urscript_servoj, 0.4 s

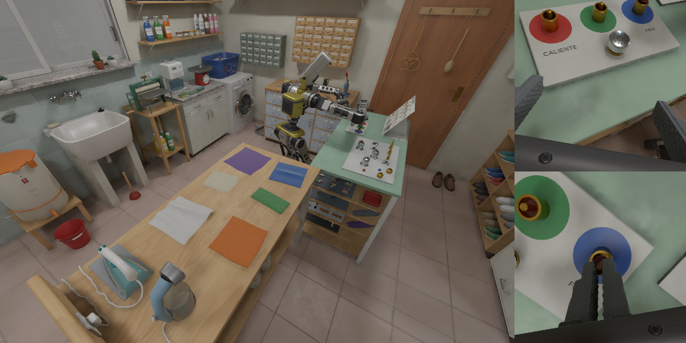R joints 65 79 -65 111 -103 84 47, 418 -388 922, 19 -5 -98, -26 -96 0, 7. L joints 84 5 -92 56 -49 54 116, 519 -142 952, -11 -77 -63, -99 14 0, 110. Torso joints 391. Base. Camera -1332 -1322 1797, 44 64 -63, 83 -56 1
servoj([1.1331, 1.3750, -1.1428, 1.9446, -1.7953, 1.4637, 0.8230]) # right
rq_move(239) # right
servoj([1.4613, 0.0868, -1.5991, 0.9713, -0.8609, 0.9490, 2.0196]) # left
rq_move(0) # left
set_torso([0.391])
set_base([0.000, 0.000, 0.0000])

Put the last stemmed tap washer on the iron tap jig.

servoj([1.1204, 1.3694, -1.1495, 1.9334, -1.8059, 1.4461, 0.8194]) # right
rq_move(244) # right
set_base([0.000, 0.000, 0.0001])
